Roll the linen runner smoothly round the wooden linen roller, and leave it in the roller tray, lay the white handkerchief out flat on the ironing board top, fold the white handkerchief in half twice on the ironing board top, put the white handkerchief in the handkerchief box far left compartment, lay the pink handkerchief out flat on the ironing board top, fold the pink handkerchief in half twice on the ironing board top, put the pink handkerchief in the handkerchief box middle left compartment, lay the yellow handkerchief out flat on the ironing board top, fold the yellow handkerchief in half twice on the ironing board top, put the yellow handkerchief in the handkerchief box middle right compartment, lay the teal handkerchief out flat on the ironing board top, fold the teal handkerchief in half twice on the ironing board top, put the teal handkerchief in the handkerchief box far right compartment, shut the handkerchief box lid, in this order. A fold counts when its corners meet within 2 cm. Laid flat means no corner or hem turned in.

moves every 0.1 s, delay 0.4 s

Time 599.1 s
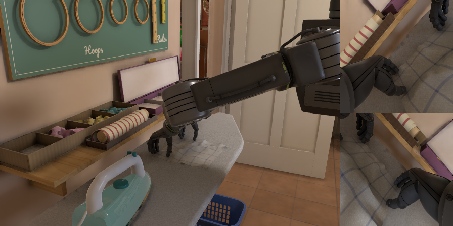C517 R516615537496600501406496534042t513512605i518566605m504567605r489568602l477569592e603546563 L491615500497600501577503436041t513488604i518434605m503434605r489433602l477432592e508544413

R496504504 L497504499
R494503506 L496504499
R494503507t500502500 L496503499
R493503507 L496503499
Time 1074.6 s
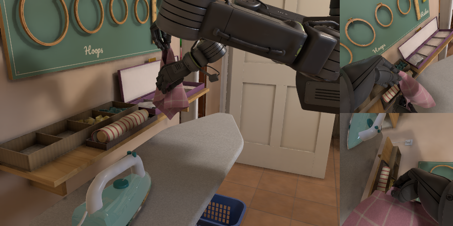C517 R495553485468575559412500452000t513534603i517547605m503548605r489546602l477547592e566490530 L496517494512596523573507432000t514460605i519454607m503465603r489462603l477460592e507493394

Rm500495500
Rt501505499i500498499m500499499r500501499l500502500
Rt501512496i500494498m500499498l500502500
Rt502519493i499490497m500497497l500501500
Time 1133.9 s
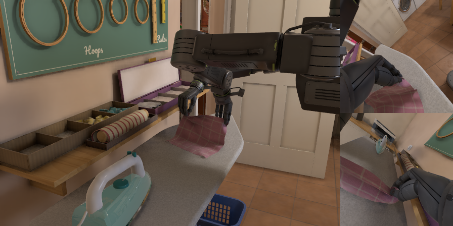C517 R515592545488596477427475436000t515537603i518547605m504539605r489538602l477541591e608541566 L552592521496600492462491408000t512463604i518457606m503459606r489462603l477460592e512517444

R493510491504503495500 L488511483505502498500
R492511490505502495500 L487511484506502497500
R491511490506501494500 L487513485507503497500
R491512490507500494500 L487514485508503496500
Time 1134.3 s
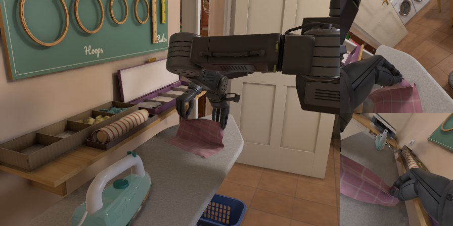C517 R513595544492598481424482438000t515537603i518547605m504539605r489538602l477541591e606540566 L548595516498600496459496409000t512463604i518457606m503459606r489462603l477460592e509519438

R490513489508500493500e477493490 L488515484508504496500
R490514489509499493500 L489515484509503496500
R489514488509499493500 L490516485509504495500
R489515488508499493500 L489516485509504495500
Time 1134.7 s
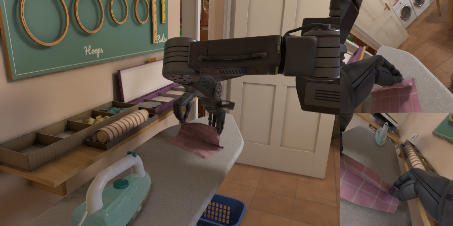C517 R511598541497599486421489439000t515537603i518547605m504539605r489538602l477541591e602540564 L544598512501600502457503410000t512463604i518457606m503459606r489462603l477460592e506521431

R489514489508499493500 L488515485508504496500
R490514489507499494500 L488513486507502497500
R491513490507500496500 L489512487506501497500
R492511490506500497500 L490511487505500498500
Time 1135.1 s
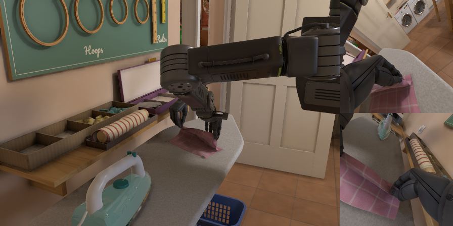C517 R508602538505600494422500438000t515537603i518547605m504539605r489538602l477541591e595538561 L541603508507599511454513412000t512463604i518457606m503459606r489462603l477459592e505525423

R492510490505500498500 L490511487504500498500
R493510491505500498500 L490511488504500498500
R493510491505500498500 L490511489504500498500
R492509491505500498500 L491511490504500498500
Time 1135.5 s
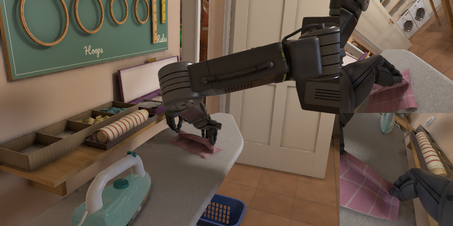C517 R505607535511599501422510438000t515537603i518547605m504539605r489538602l477541591e588538556 L537606504511598518452521415000t512463605i518457606m503459606r489462603l477459592e505534414

R492509491505500498500 L491510490503500498500
R492509491504500498500 L492509490503500498500
R493508491504499498500 L492508491503500499500
R495506494 L495505494503500499500
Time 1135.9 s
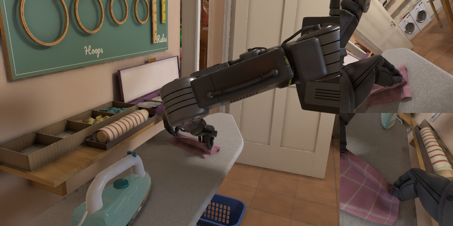C517 R503610533514599507423515439000t515537603i518547605m504539605r489538602l477541591e583539553 L534609501513597522452526416000t512463605i518457606m503459606r489462603l477459592e507541407

hold
R499502498501500500500
L501501499
hold
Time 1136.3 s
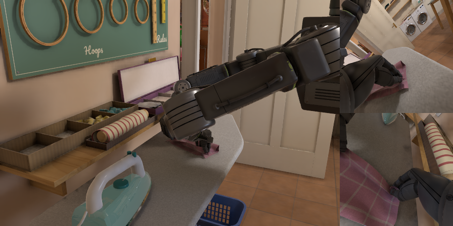C517 R500612530516598511423520439000t515537603i518547605m504539605r489538602l477541591e579539548 L531612498515596526453530417000t512463605i518457606m503459606r489462603l477459592e509547402

R501500500
hold
hold
R500501499t499513494i499491496r500501501l500501500 L500501498t502481492i498510496m501506496r500499499
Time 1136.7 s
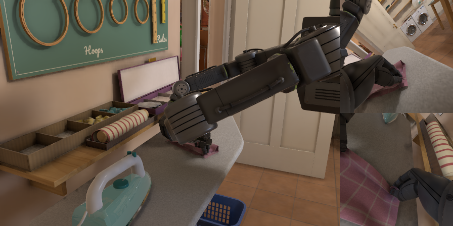C517 R499613529517598512423520439000t515537603i518547605m504539605r489538602l477541591e578540547 L531613498515595527453531417000t512463605i518457606m503459606r489462603l477459592e510548401

R499502498t499506498i499494498m500501499r500504501l499504500 L498502497t502488495i499506497m501503497r500498500l500498500
R498503496t498494501i500502499m499509500r500509500l499509501 L497502496t501502499i500497499m501494499r500492500l499490501
R497503495t497494502i500501500r500506499l500506500 L497503496t501502500i501499500m501497499r500495500l501496500
R497502494t497487502i500506500m499514501r500512500l500510500 L496503495t500509500i500494499m500492499r500492500l500490500
R496502494t498492501i500503500m500507500r500506500l500505500 L496503495t501507501i500496500m500496500r500496500l500497499
R496502493t499492500i500506500m500507500r501509500l500507500 L495502494t501510500i500491499m500492500r500492500l500493499
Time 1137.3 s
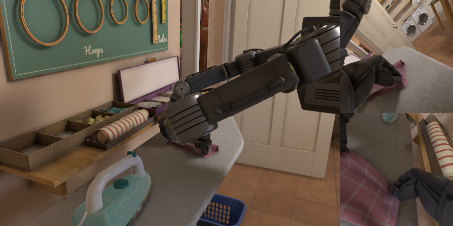C517 R499613529517598512423520439000t515537603i518548606m504540605r489540602l477543591e578540547 L530613497515595527453531417000t512463604i517457606m503458606r489460602l477458592e510549400

R495501492t500498500i500501500m500501500r501503500l500503500 L494501494t500503500i500497500m500498500r500497500l500498499
R494501491t500497500i500504500m500503500r500505500l500505500 L493500493t500506500i500494500m500494500r500493500l500493500
R494500490 L493500492t500502500i500498501m500497500r500496500l500496500
R495500491t500498500i500503500m500502500l500503500 L494500492t500504500i500496500m500495500r500495500l500495500
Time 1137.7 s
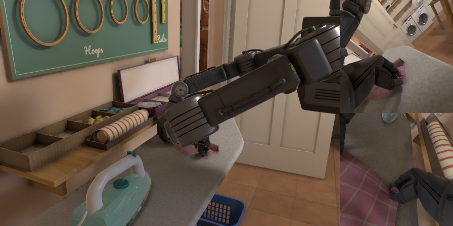C517 R498614527517598512423521439015t512526605i518552605m503553605r489552602l477553592e576540544 L529614496515595527453531417009t513472605i518450605m503450605r489451602l477449592e511549399

R496500493 L494499493e498496496
R498498495499500502500 L496497495498499501500i500498500e495491498
R501496497497500505500e505497509 L497495496497497502500e493485500
R504490498495500507500 L499490497495496503500
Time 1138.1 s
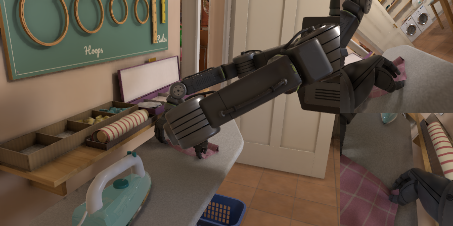C517 R496614525517598512423521439020t512523605i518556605m503556605r489557602l477558592e574541542 L526613493515595527453531417018t513476604i518445605m503445605r489445602l477443592e511550397

R508485498494500508500 L501486498494496503500
R511480497494501508500 L502482498494496503500
R513476495494501508500 L502478498494496503500
R515473493494501508500 L503474498494496503500
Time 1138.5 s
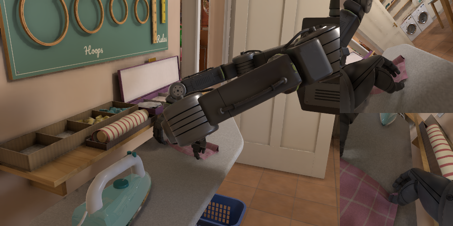C517 R495613523514598511423518439021t512523605i518557605m503556605r489557602l477558592e574541542 L525612492514596525454529416022t513478604i518443605m503443605r489443602l477441591e510548396

R516472492494500507500 L504472498495496503500
R514478493495500505500 L504479498
L503487499
hold
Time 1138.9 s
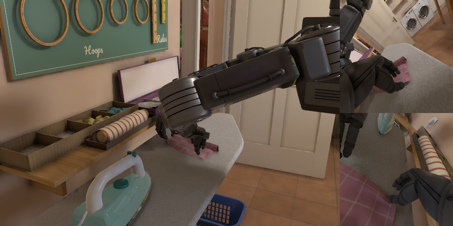C517 R497607522506600505421507439021t512523605i518557605m503556605r489557602l477558592e580538550 L525607491510598520457522412022t513478604i518443605m503443605r489443602l477441591e507539397

L501499499499500500500
hold
hold
hold
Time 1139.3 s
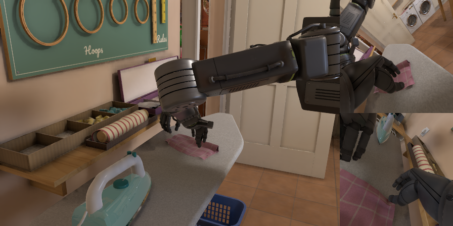C517 R501600521500600500421500439021t512523605i518557605m503556605r489557602l477558592e586536556 L526601491507598517459518410022t513478604i518443605m503443605r489443602l477441591e504530398

R502506507505500504500t500497500i500502500m500503500r500503500l500503500 L499494496499495500500t500502500i500499500m500499500r500498500l500499500
R502512515509500508500 L497488492499491500500t500503500i500497500m500498500r500497500l500497500e497476496
R503515521513499511500t500492500i500508500m500508500r500508500l500508500 L496483488498487501500m500498500e497470492
R504516522515499512500t500498500i500502500m500502500r500502500l500502500 L497481487498485501500t500502500m500498500r500498500e499475486
R504516519515499512500t500494500i500506500m500506500r500506500l500506500 L498481486498484500500t500502500i500498500m500498500r500498500l500498500e502488480
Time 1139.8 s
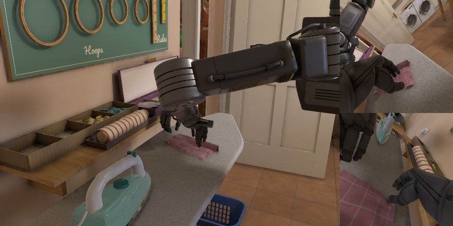C517 R501600520500600500421500439021t512523605i518557605m503556605r489557602l477558592e586536556 L526600491507598516459517410022t513478604i518443605m503443605r489443602l477441591e504529398

R502516515515500512500t501490500i500509500m500509500r500509500l500509500 L497483486498484500500e504498476
R501516512511500509500t501487500i500513500m500512500r500512500l500512499e504503502 L498485486499485500500
R500515510l500508499 L497487487499487500500
R500515509t500495500 L498489488500488500500
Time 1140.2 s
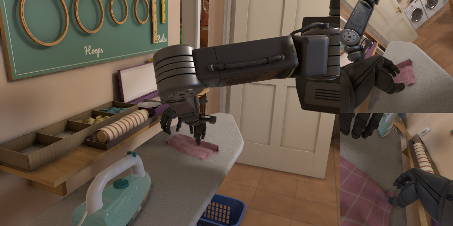C517 R501604526491599510421500438033t512517605i518562605m503562605r489563602l477565592e589536558 L524596488505599515469515406027t513480604i518441605m503441605r489440602l477439591e503522396

R501515507 L497491489500489500500
R500515505 L498493489500489500500
R500514503 L498494489500489500500
L499496492
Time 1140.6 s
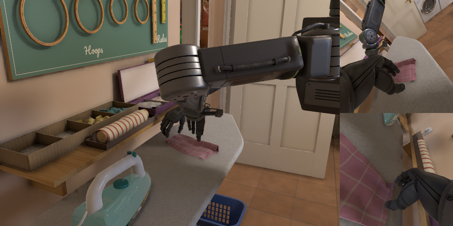C517 R501608531481595523421500438055t513506605i518573605m503573605r489574602l477575591e591537559 L523591484502599514485514402030t512482604i518439605m503440605r489439603l477437591e505522388

R501506500
hold
hold
hold
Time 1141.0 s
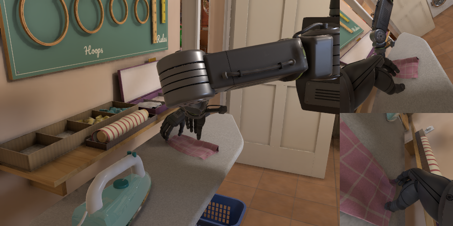C517 R501613533481595524422500438058t513504605i518575605m503574605r489575602l477576591e590538558 L522588480501599514496514401030t512482604i518439605m503440605r489439603l477437591e507524382

hold
R501502500
R501504500
R502505500
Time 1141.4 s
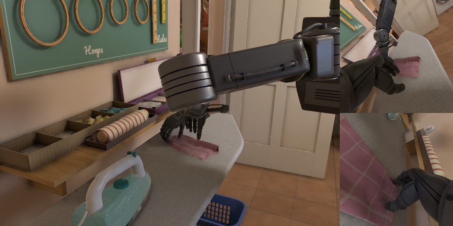C517 R501614533481595524421500438058t513504605i518575605m503574605r489575602l477576591e590539558 L522588479500599514500514401030t512482604i518439605m503440605r489439603l477437591e507525381

R502505499
hold
R501503499
hold
R501503500
R501503501
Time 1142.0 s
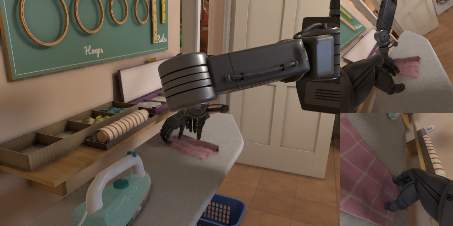C517 R501615533481595524421500438058t513504605i518575605m503574605r489575602l477576591e590540558 L522588479500599514500514401030t512482604i518439605m503440605r489439603l477437591e507525381

R502503503
R502503505
R502502507i500499500
R502502508
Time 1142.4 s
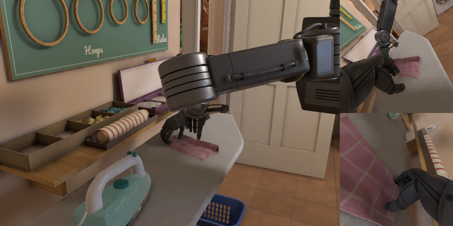C517 R501616533481595524421500438058t513504605i518575605m503574605r489575602l477576591e590540557 L522588479500599514500514401030t512482604i518439605m503440605r489439603l477437591e507525381

R503502508i499497501
R503502508
R503502508i500496501
R503502509i500495500
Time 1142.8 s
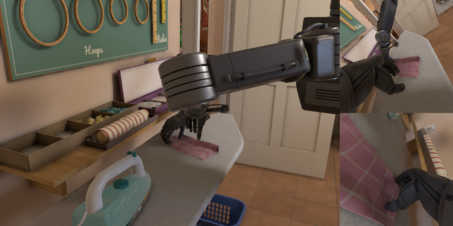C517 R501616534480595523422499438059t513504605i518577605m503574605r489575602l477576591e590540558 L522588479500599514500514401030t512482604i518439605m503440605r489439603l477437591e507525381

R503502509t500504500i500498500m500499500r500496500l500496501
Rt500510500i500496500m500497500
R502502505t500514499i500493500m500495500r500496500l500496501
Rt500509499i500494500r500497500l500497500
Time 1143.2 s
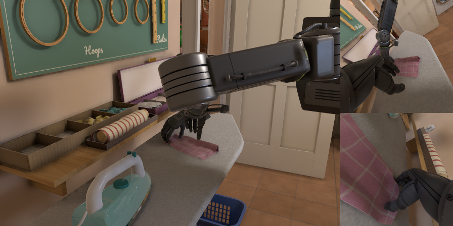C517 R501616536480595523422499438059t513504605i517577606m503574605r489575602l477576591e591540558 L522588479500599514500514401030t512482604i518439605m503440605r489439603l477437591e507525381

Ri500494500m500496500r500495500l500495500
Ri501494500m500496500r500493500l500494500
Rt500499500l500495500
Rm500497500
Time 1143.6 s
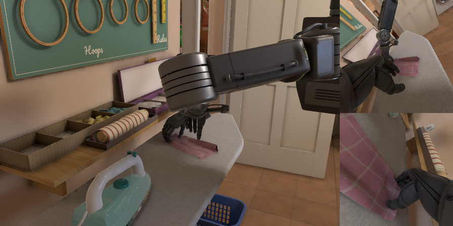C517 R502616538480595523422499438049t513512605i517575605m503572605r489571602l477573592e592540559 L522588479500599514500514401030t512482604i518439605m503440605r489439603l477437591e507525381

Rr500498500l500498500
R501500500500500500500t500499500
R501499500l500498500
R501496500r500499500
